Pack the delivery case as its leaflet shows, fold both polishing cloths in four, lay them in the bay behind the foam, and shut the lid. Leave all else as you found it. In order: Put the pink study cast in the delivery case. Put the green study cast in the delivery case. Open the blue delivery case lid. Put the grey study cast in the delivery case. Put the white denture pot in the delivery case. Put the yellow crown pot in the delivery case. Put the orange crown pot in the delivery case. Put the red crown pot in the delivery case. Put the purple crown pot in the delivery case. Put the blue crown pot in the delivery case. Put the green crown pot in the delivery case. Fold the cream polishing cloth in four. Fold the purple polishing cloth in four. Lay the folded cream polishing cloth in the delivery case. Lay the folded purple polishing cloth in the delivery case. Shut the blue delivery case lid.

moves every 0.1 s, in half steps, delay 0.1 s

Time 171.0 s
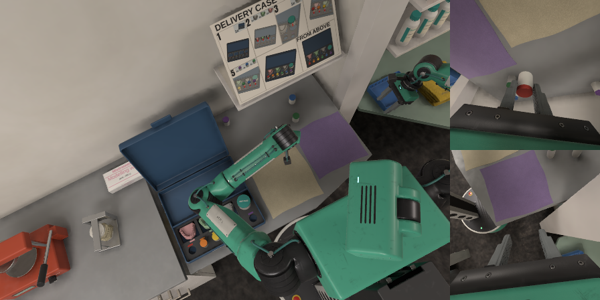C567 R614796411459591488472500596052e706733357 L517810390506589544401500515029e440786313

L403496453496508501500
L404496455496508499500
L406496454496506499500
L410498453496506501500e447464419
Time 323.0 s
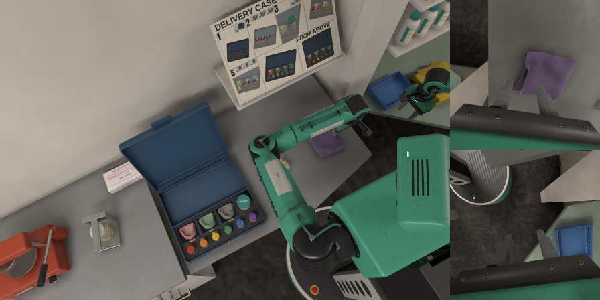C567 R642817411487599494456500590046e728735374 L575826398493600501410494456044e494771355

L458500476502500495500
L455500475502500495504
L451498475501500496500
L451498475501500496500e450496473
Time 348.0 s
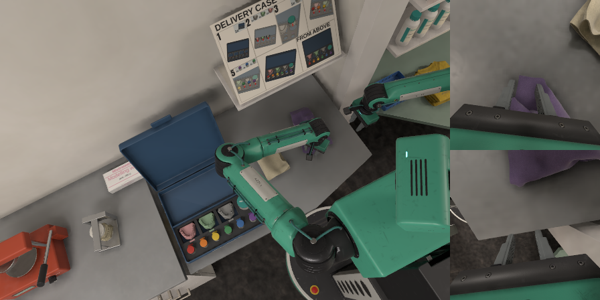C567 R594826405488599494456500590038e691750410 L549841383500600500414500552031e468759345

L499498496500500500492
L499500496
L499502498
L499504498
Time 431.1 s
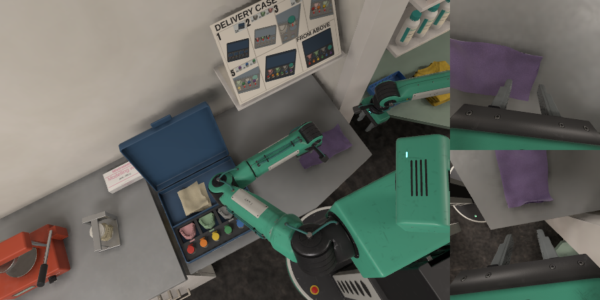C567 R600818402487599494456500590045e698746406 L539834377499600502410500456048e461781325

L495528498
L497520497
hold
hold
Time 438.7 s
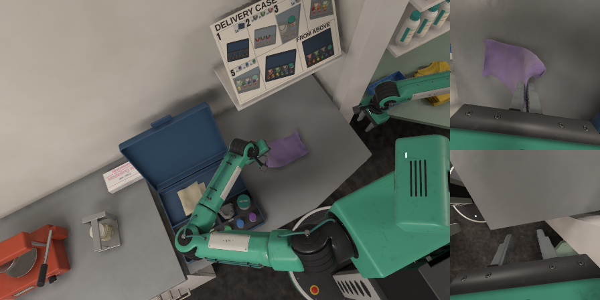C567 R600818402487599494456500590045e698746406 L498824375542588522421547461006e437771279

L461498484
L462498481
L463496479501500497500
L465496478
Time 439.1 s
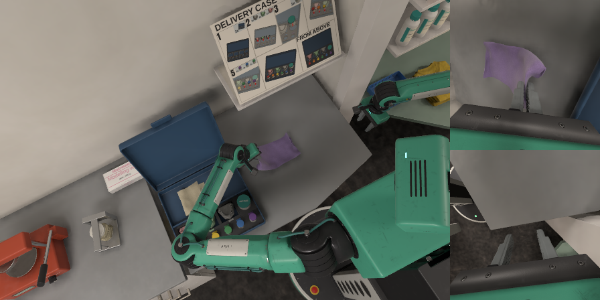C567 R600818402487599494456500590045e698746406 L488824371543587523422549461006e435767270

L465496478
L465496478
L463498479
L462498477501500497500
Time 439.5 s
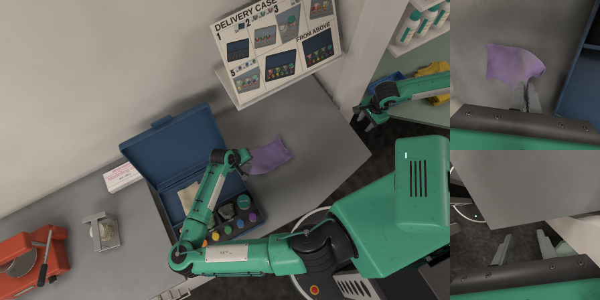C567 R600818401487599494456500590045e698746406 L481824367543587523422549461006e434765266

L463496479
L463496479
L463498479e496482482
L466498480e497482484
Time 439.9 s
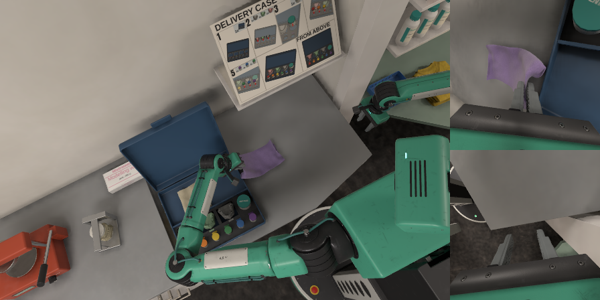C567 R600818401487599494456500590045e698746406 L473823363544587524422550462006e433762259

L466496480
L465496478
L464496476
L464496476
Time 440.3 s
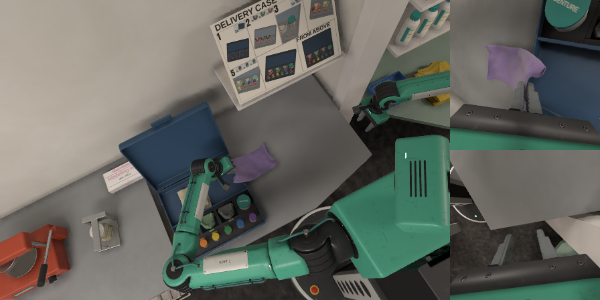C567 R600818401487599494456500590045e698746406 L464823358544587524422550462006e433758255

L465496478
L465496478
L465496478499500503500
L465494478
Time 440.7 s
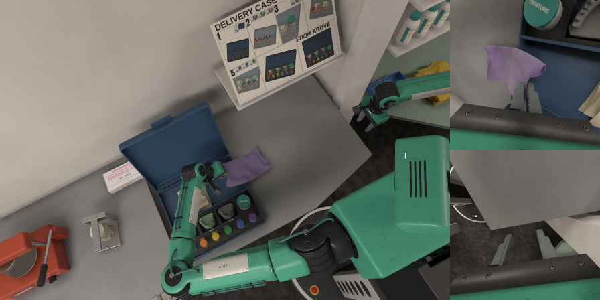C567 R600818401487599494456500590045e698746406 L456823353544587524422550462006e433755250

L465494478499500503500
L464494476
L464494476499500503500
L465494478
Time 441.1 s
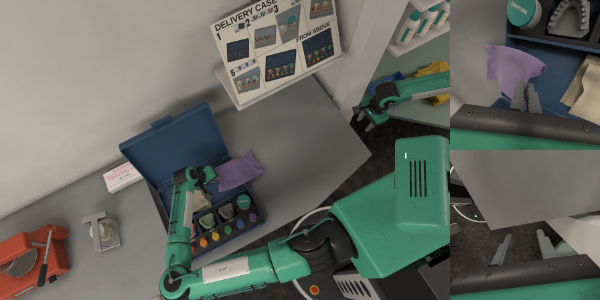C567 R600818401487599494456500590045e698746406 L448822349543588523421548461006e433752246

L473494484499500503500
L483494489
L492496494
hold
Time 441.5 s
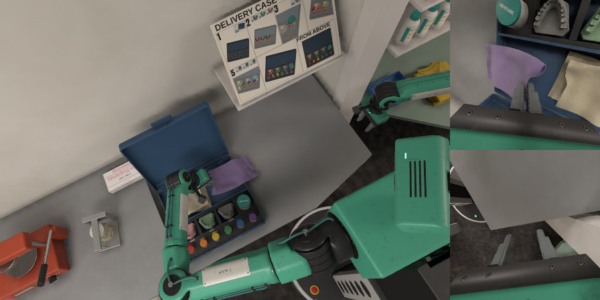C567 R600818401487599494456500590045e698746406 L442821346541588522421547461006e434750244

hold
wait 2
L504496499
L504496501
hold
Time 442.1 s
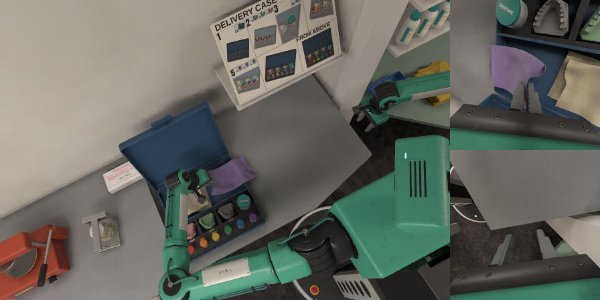C567 R600818401487599494456500590045e698746406 L442821346541588522421547461006e434750244

hold
hold
L496498495
L489496493
L484494491
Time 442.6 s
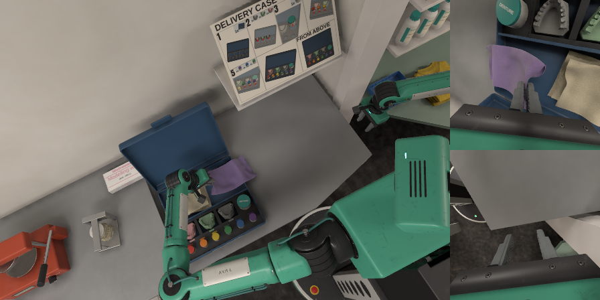C567 R600818401487599494456500590045e698746406 L442821346541588522421547461006e434749244

L481494488
L478494486
L478494486499500503500
L479492488
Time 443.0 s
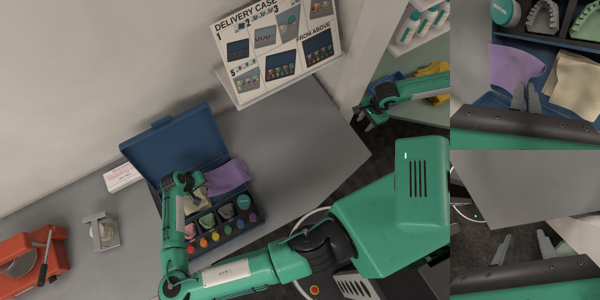C567 R600818401487599494456500590045e698746406 L437820343541588522421547461006e434748243

L480492490
L481492488
L480492486
L478494486499500503500
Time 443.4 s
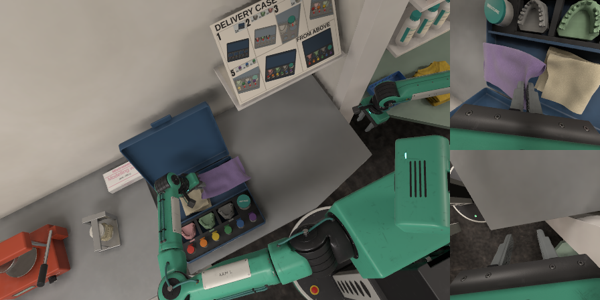C567 R600818401487599494456500590045e698746406 L432818341541589522420546461006e434747241

L479494488
L481492488499500503500
L481490488499500504500
L479490488
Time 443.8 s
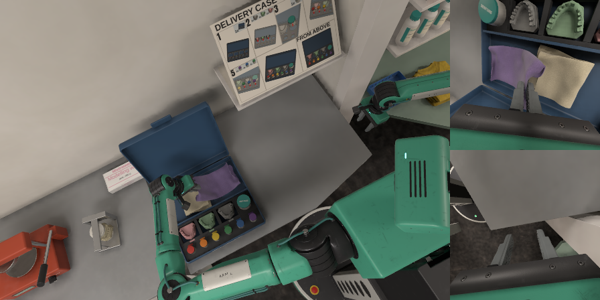C567 R600818401487599494456500590045e698746406 L427818338539590521420545460006e434746241

L481492488499500503500
L486494490
L492494494
L497496497
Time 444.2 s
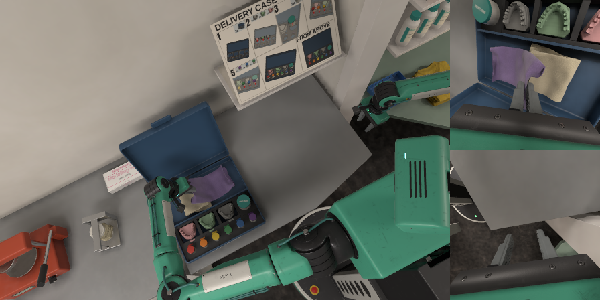C567 R600818401487599494456500590045e698746406 L423816336538590520419543460006e434745240

hold
hold
L502498499
L502498499499500503500
L507498502498500505500
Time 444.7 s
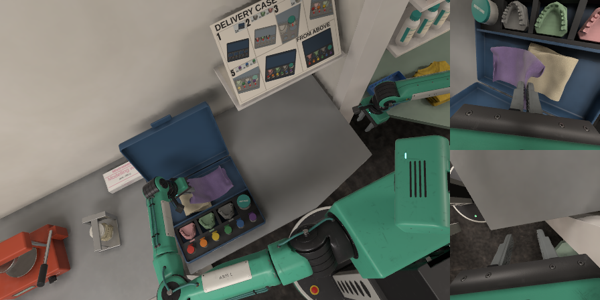C567 R600818401487599494456500590045e698746406 L422816336537591520419542460006e434745240

L515498506497498510500
L520500508494498515500
L524502509492500520500
L525502510492500520500
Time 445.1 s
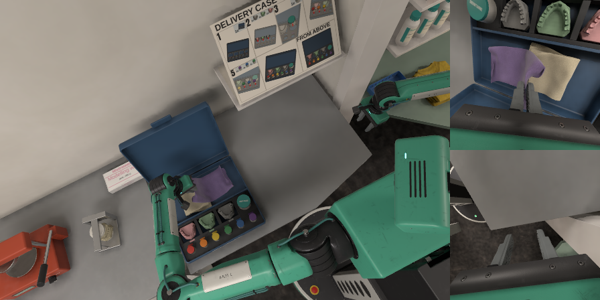C567 R600818401487599494456500590045e698746406 L425817337529594517416533458006e434745240

L525500510492500520500
L525500510492500520500
L525502512492500520500
L525504512491500518500e494510525
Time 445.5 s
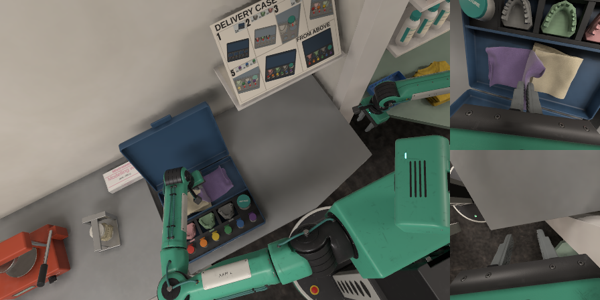C567 R600818401487599494456500590045e698746406 L431817341512599510411515456006e433747243

L526504514491500518500
L526504514493500517500
L528508514493500517490
L527508512492500520500
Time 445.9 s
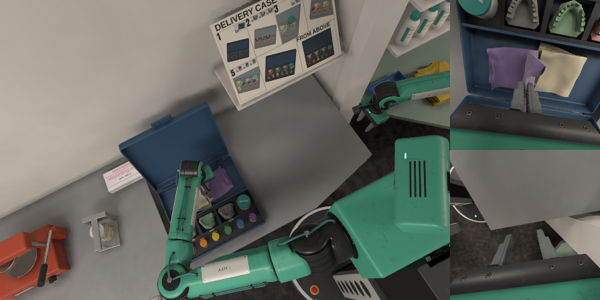C567 R600818402487599494456500590045e698746406 L436819343501600505410503456006e433749248

L528510514492500520500
L528510514493500517500
L525510512493500517500
L525512510493500517500
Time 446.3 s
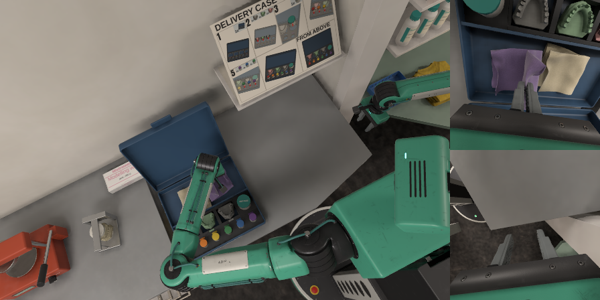C567 R600818402487599494456500590045e698746406 L442822347485599499411486456005e432755257

L525514510493500515500
L523514511494500515500
L523516511494500515500
L523520511494500513500
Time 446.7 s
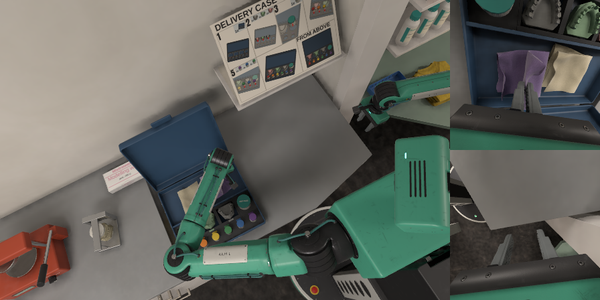C567 R600818402487599494456500590045e698746406 L446825349475597494413475457005e432759263

L522522509494502513500
L522522509494502515500
L520522510494500515500
L515518506496500512500
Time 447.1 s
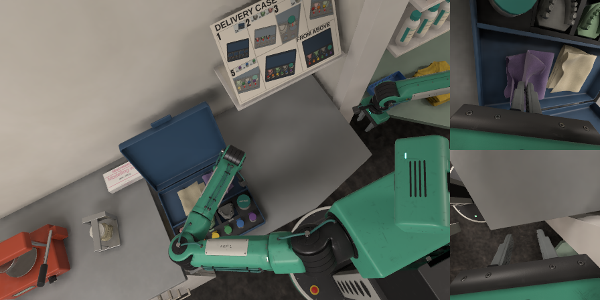C567 R600818401487599494456500590045e698746406 L451830352465593490416464459005e434765271

L510512503496500508500
L506506500
hold
hold
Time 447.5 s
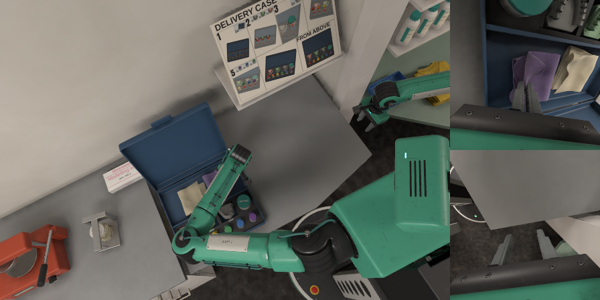C567 R600818401487599494456500590045e698746406 L453833353461591488418459460005e435768276

hold
hold
hold
L499500498
hold
L499498498
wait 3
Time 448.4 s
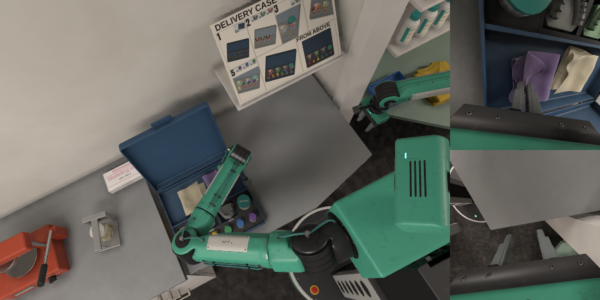C567 R600818402487599494456500590045e698746406 L453833353461591488418459460005e435768276

L502500499500500500514
L504504501
L512504504501500497500
L520500508502500495497
L527490512506500492500
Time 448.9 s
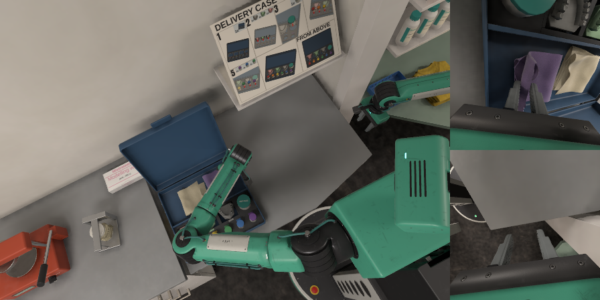C567 R600818402487599494456500590045e698746406 L454834354461592488418460459019e436769277

L531480510507500489504
L530470507507500489500
L525464504506500487500
L515462501506500487500
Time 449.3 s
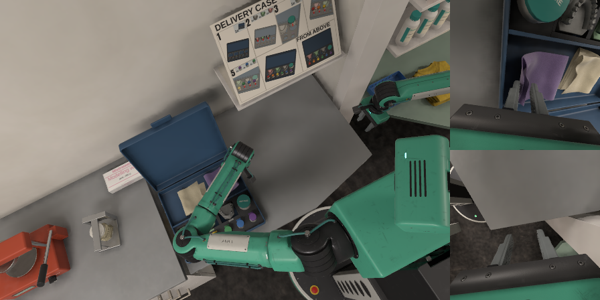C567 R600818402487599494456500590045e698746406 L460829356469595493415469458020e435768277

L508462499506500487503
L502466495505500490500
L499468492504500492500e494478487
L496468489502500493500
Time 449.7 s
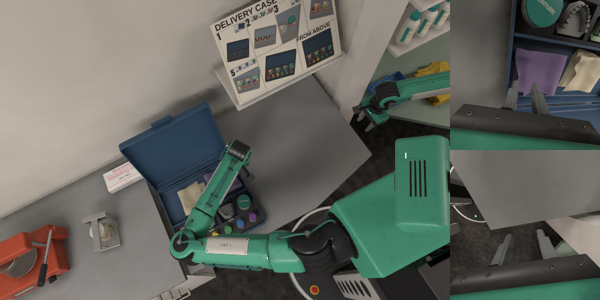C567 R600818401487599494456500590045e698746406 L462821356478597497412479457023e434764273

L495468487502500493505
L492470484504500492500
L487470481504500492500
L483470476502500493500
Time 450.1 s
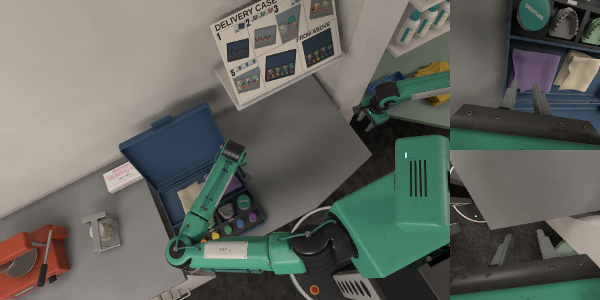C567 R600818402487599494456500590045e698746406 L461815354482598499412484456028e433761269

L483472474502500493504
L478472474504500492500
L472474469504500492500
L469476464504500492500
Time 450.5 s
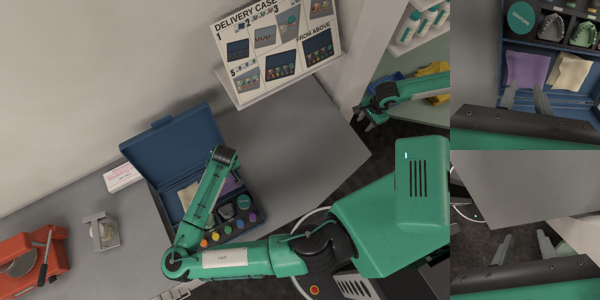C567 R600818402487599494456500590045e698746406 L456809348488599501411490456032e432755260

L469478464502500493503
L473484471502500495500
L480490479502500495500
L490494489
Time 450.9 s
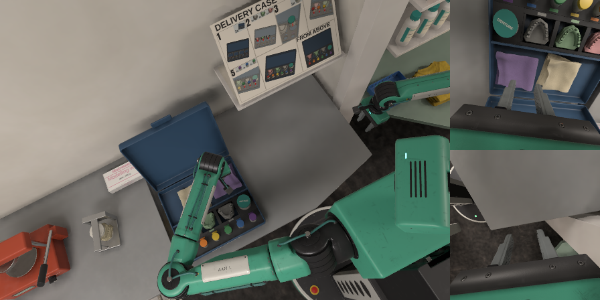C567 R600818401487599494456500590045e698746406 L449805342493600503410495456035e432748249

hold
hold
hold
hold
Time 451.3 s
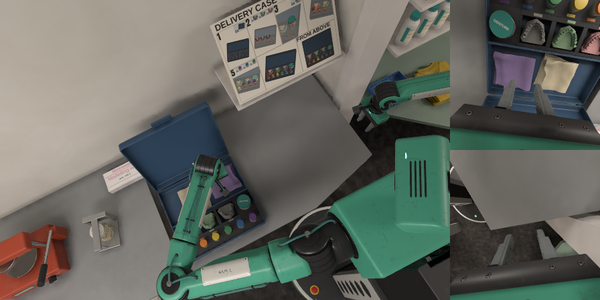C567 R600818401487599494456500590045e698746406 L448804340495600503410497456035e432747247

hold
hold
L504498499
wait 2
L501498497
hold
L499488498500494500500
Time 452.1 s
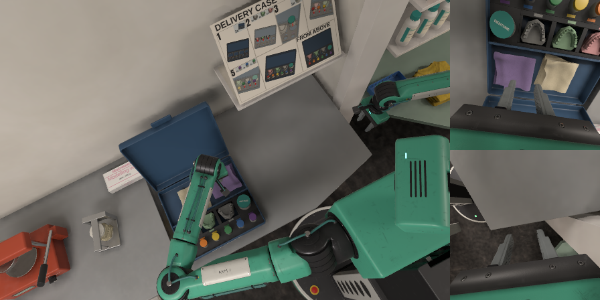C567 R600818401487599494456500590045e698746406 L448804340495600503410497456035e432747247

L497472499498486501500
L496456499497480499503
L492442501497474499500
L489436504497468497495
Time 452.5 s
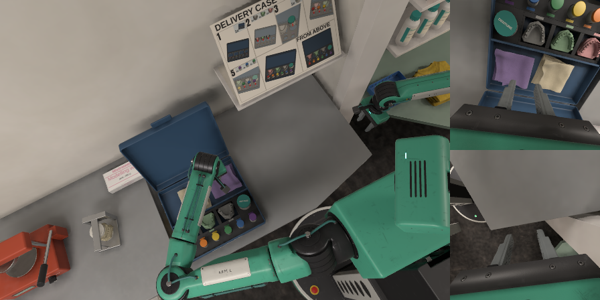C567 R600818401487599494456500590045e698746406 L447799340495600502415497448038e432746248

L487434506497468497500
L486436509497468499500
L485436512497468499500
L483438512497468497500
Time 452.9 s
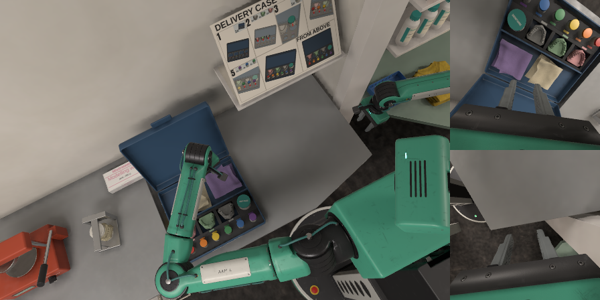C567 R600818401487599494456500590045e698746406 L444783342497600498432497426033e431745254

L481440513497468497500e494492532
L481442513497468499503
L482442515497468499500e495484534
L481444517497468499496e494472532
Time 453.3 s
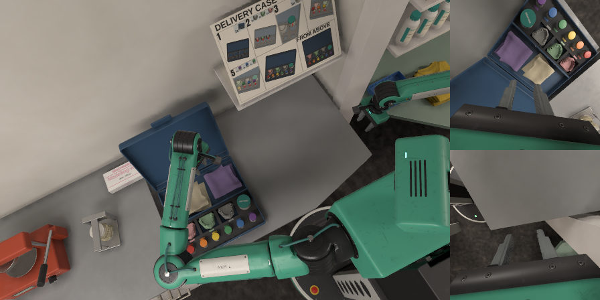C567 R600818402487599494456500590045e698746406 L439771345499600496450496413034e430744259

L479442518497468499500e494464532
L477440519499468498496e496462531
L473438520499468498500e497460533
Re496500501 L471438525497468497500e499452539
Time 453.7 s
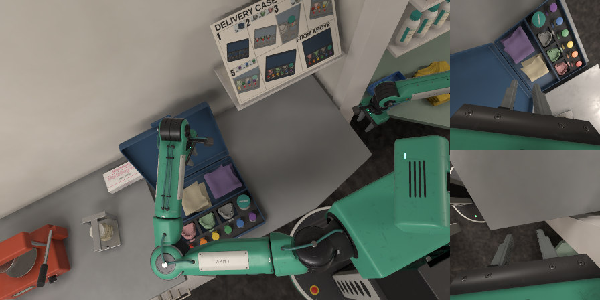C567 R600818402487599494456500590045e698746406 L433757350503600495476496403029e429734267

L470436529497468497500e502442542
L468438535497468499500e504440543
L464444538497468499500e508444546
L463454540497468499503e509452552
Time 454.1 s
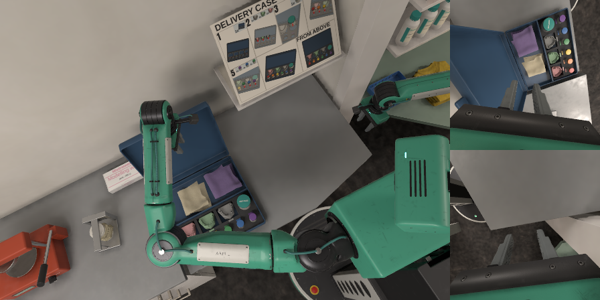C567 R600818402487599494456500590045e698746406 L426744358507600493501493400029e430721276

L462468543500468500500e510464554
L461482547500470500494e513468555
L461494554497472499500e517464562
L460502562497474499500e523462572
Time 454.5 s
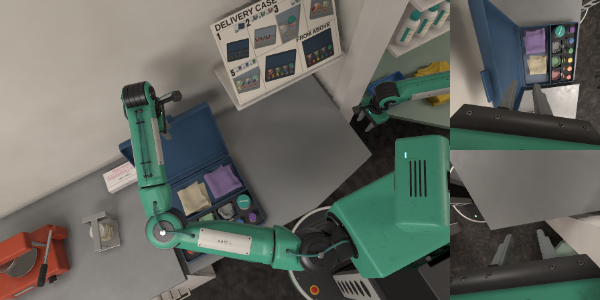C567 R600818401487599494456500590045e698746406 L417737368510599493525491404026e433713288

L458508569500476500500e528474586
L463512566500478500500e531490589
Re497494503 L472514552500484500500e526498576
L483512531501492502500
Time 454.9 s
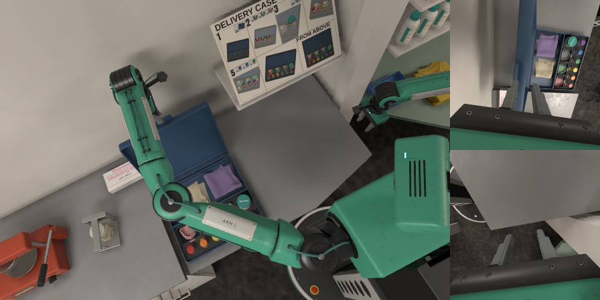C567 R600818402487599494456500590045e698746406 L408739383513599494542489410026e439709305

hold
L501504497500500500500
L502500495500500500500
hold
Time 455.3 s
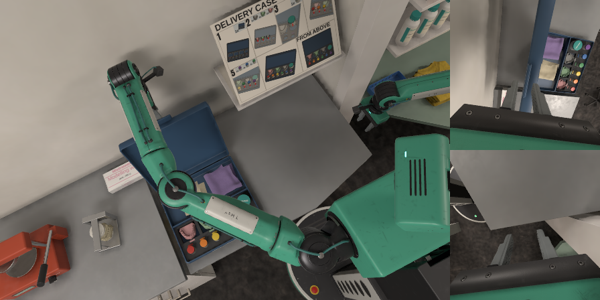C567 R600818401487599494456500590045e698746406 L406740385513599494544489411026e439709307

L502500499
hold
L503500497
L504514492
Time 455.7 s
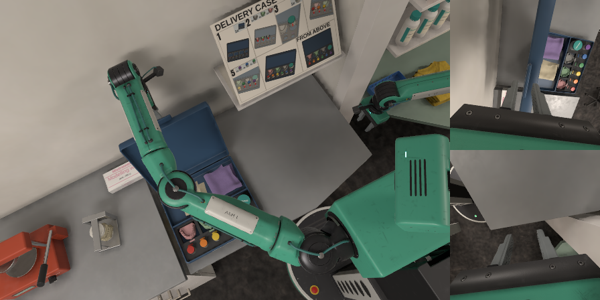C567 R600818402487599494456500590045e698746406 L406741385513599494544489411026e439709307

L504528488
L505536490
L506534494
L505526496
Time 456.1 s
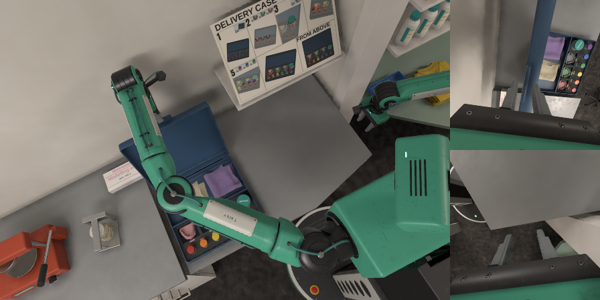C567 R600818401487599494456500590045e698746406 L407747384512599494544489411026e437713303

L505514496
L505504496
L503500497
hold
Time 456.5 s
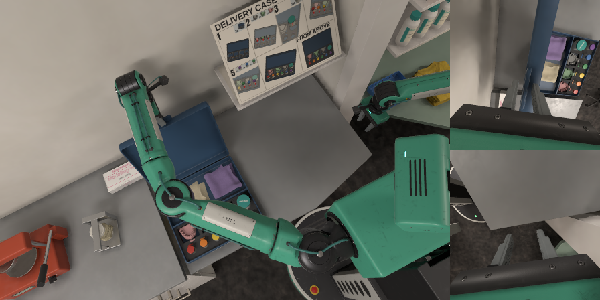C567 R600818401487599494456500590045e698746406 L407751384513599494544489411026e436714302

hold
L506496492503500501500
L510494486504500501500
L511490477506500500500
